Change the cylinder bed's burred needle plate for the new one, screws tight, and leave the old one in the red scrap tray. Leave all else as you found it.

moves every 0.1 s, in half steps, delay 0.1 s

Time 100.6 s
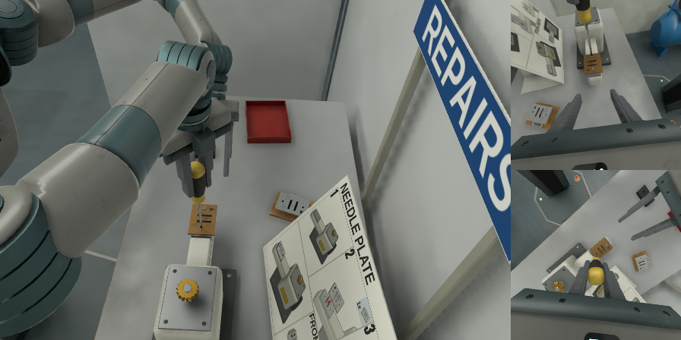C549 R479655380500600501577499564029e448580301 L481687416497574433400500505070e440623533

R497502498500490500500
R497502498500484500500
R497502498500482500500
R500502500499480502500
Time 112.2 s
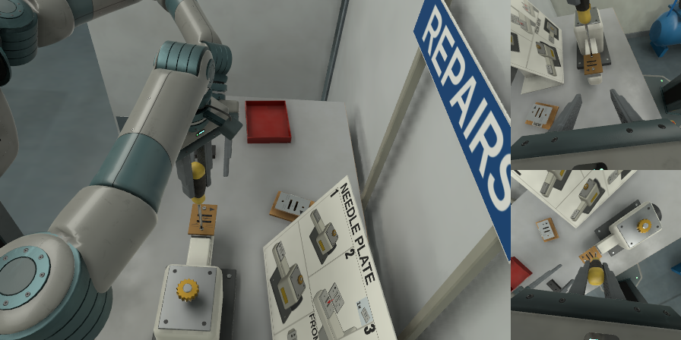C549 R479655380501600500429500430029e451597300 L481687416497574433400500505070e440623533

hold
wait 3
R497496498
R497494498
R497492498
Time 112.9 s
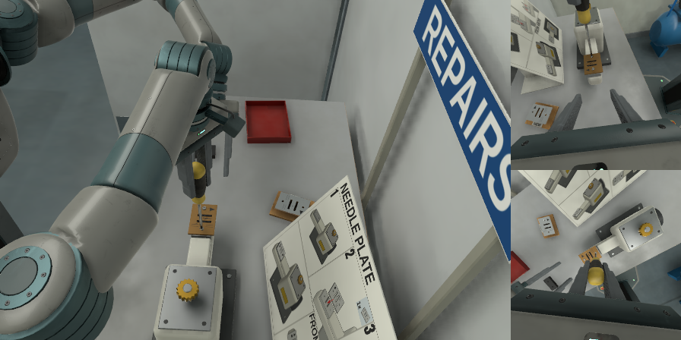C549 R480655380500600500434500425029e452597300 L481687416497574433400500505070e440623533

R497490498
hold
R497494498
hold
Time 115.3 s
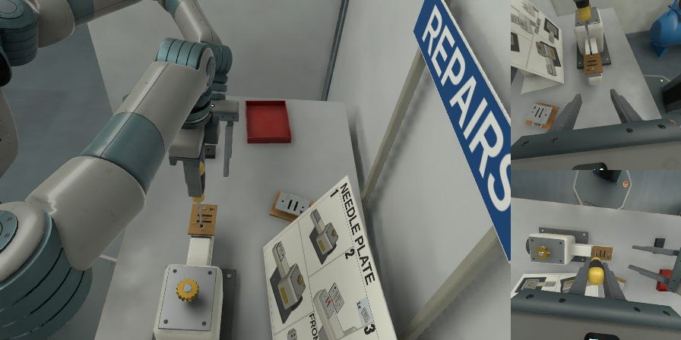C549 R479654380500600500514500599029e449585300 L481688416497574433400500505070e440623533

hold
R497496498500502500500
hold
hold
hold
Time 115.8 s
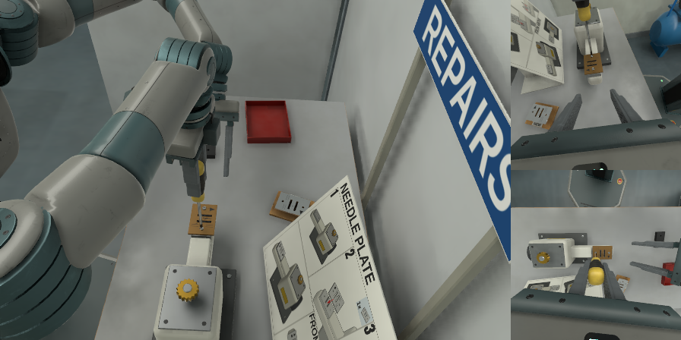C549 R479653380500600500520500598029e449584300 L481688416497574433400500505070e440623533

R498498499
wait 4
R497500498
hold
hold
hold
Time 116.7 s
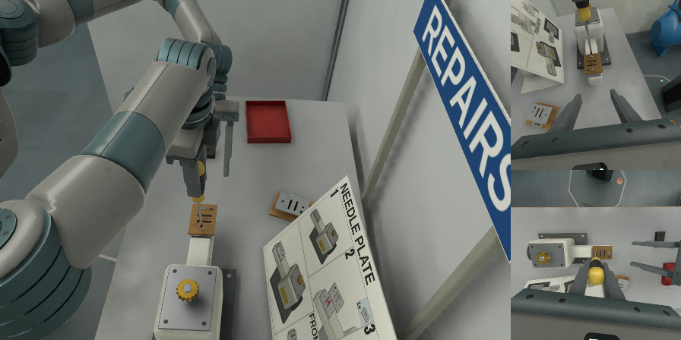C549 R479654380500600500520500598029e449585300 L481688416497574433400500505070e440623533

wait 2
R497500501
R497502501
R497504501
R497504498
R497504498
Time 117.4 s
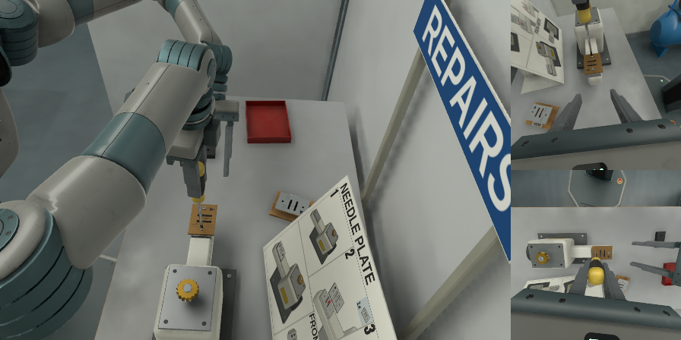C549 R479654380500600500520500598029e449585300 L481688416497574433400500505070e440623533

R497504498
hold
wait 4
R498502499
hold
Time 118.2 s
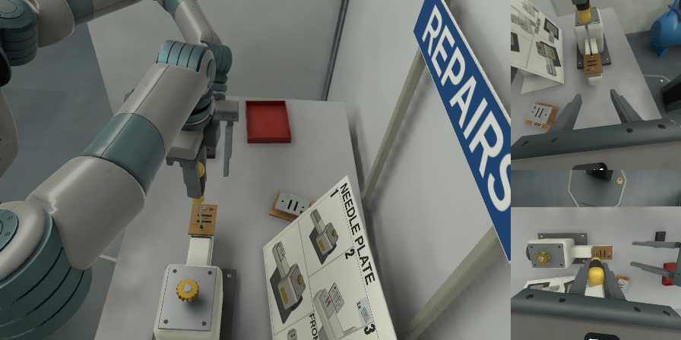C549 R479655380500600500520500598029e449585300 L481688416497574433400500505070e440623533

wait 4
R497496498
R497494498
R497492498
R496490499
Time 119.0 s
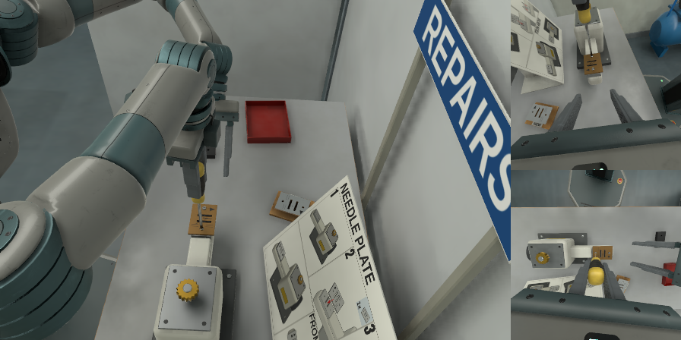C549 R479654380500600500520500598029e449585300 L481688416497574433400500505070e440623533

R496490499
hold
hold
hold
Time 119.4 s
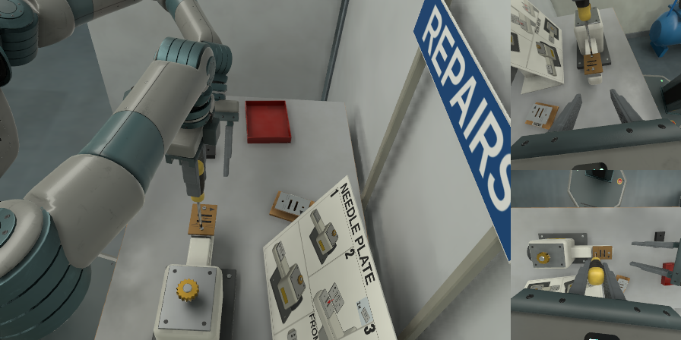C549 R479653380500600500520500598029e449584300 L481687416497574433400500505070e440623533

R498498499500518500500
R498498499500550500500
R498498499500578500500
R498498499500592500500
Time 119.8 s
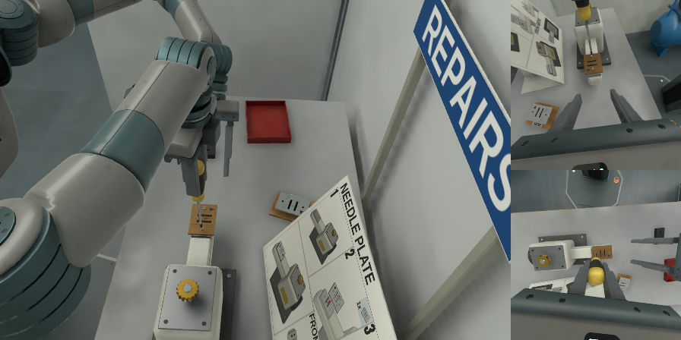C549 R479653380500600500526500597029e449584300 L481687416497574433400500505070e440623533

R498498499500578500500
R497498498500548500500
hold
hold
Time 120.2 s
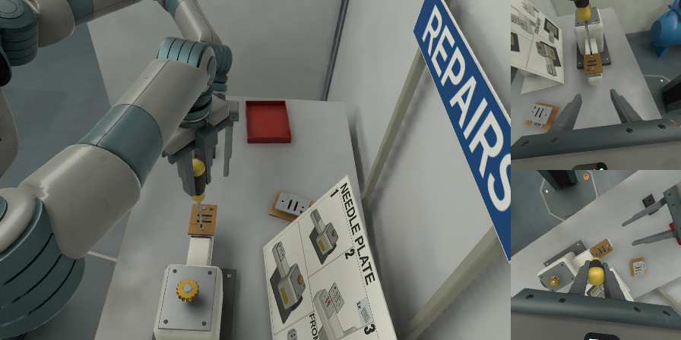C549 R479653380500600500569500572029e448581301 L481687416497574433400500505070e440623533

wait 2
R498498499
R498500499
R498502499
R497504498
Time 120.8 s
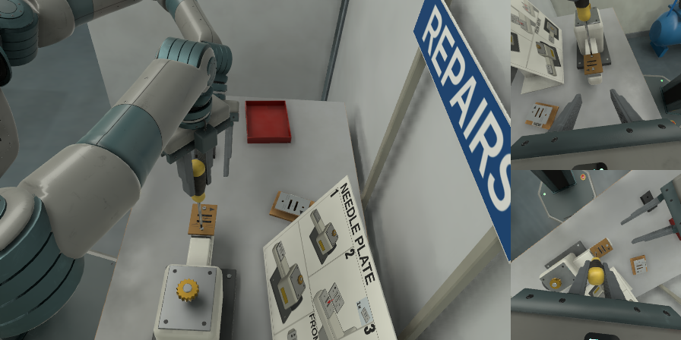C549 R479654380500600500571500570029e448581301 L481688416497574433400500505070e440623533

R496504499
R496504499
R497504498
R498506499
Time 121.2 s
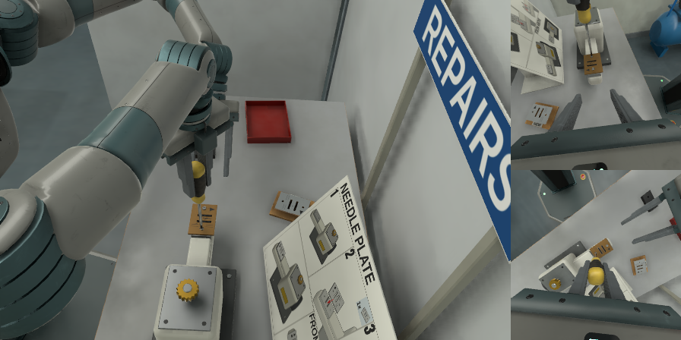C549 R479655380500600500571500571029e448581301 L481688416497574433400500505070e440623533

hold
hold
hold
hold
hold
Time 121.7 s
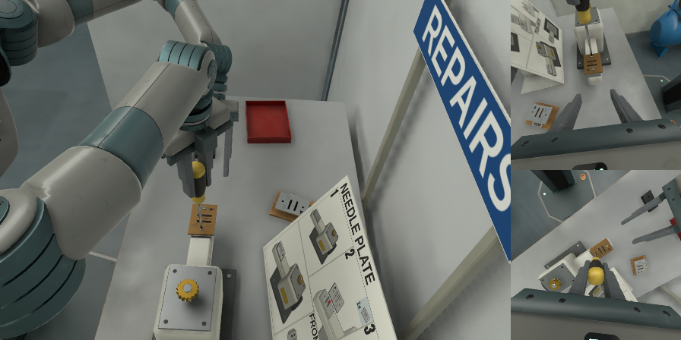C549 R479655380500600500571500571029e448582301 L481688416497574433400500505070e440623533

R497502498
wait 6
R498504499
hold
hold
hold
R497502498
hold
hold
hold
hold
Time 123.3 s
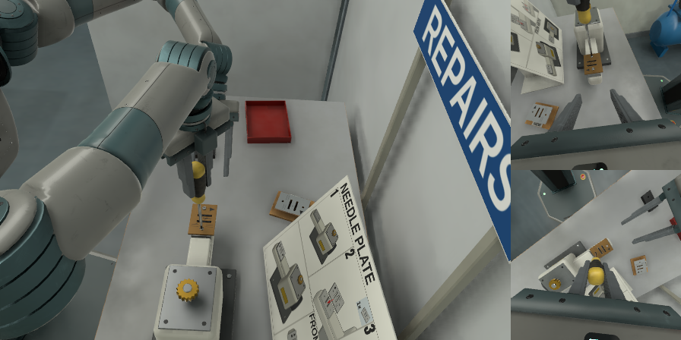C549 R479655380500600500571500571029e448582301 L481688416497574433400500505070e440623533

R498504499
hold
hold
R497502498
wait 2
R498504499
hold
R498506499
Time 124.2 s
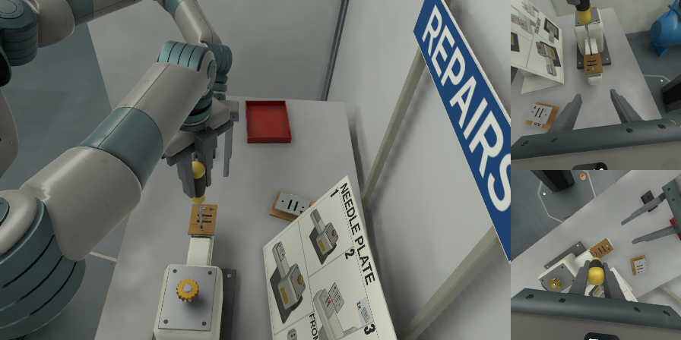C549 R479655380500600501571500571029e448582301 L481688416497574433400500505070e440623533

hold
R495506497501494498500
R495506497501478498500
R498506499500466500500
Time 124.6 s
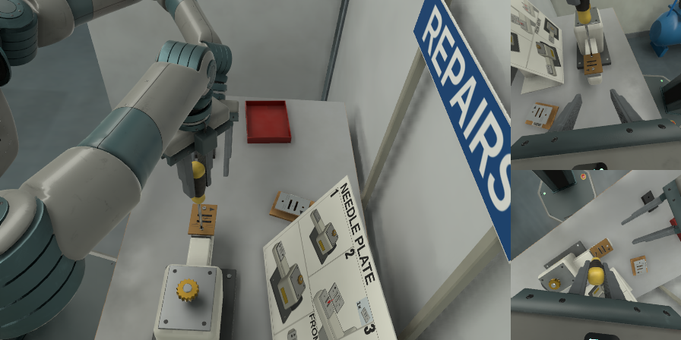C549 R479655380500600500570500571029e448582301 L481687416497574433400500505070e440623533

R498506499500458500500
R498506499500456500500
R498508499500454500500
R498506499500454500500
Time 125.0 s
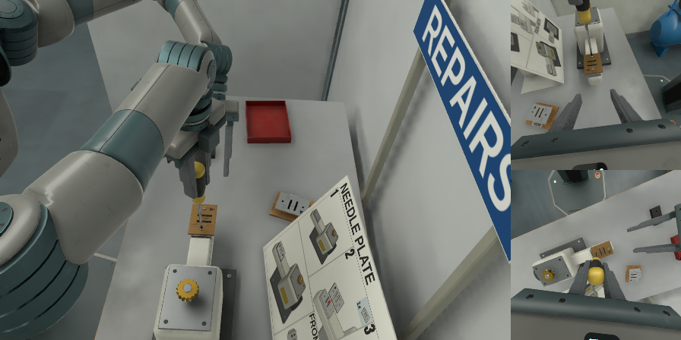C549 R479655380500600500550500586029e449583301 L481687416497574433400500505070e440623533

R498506499500454500500
R495506497501454498500
R495506497501454498500
R498506499500454500500
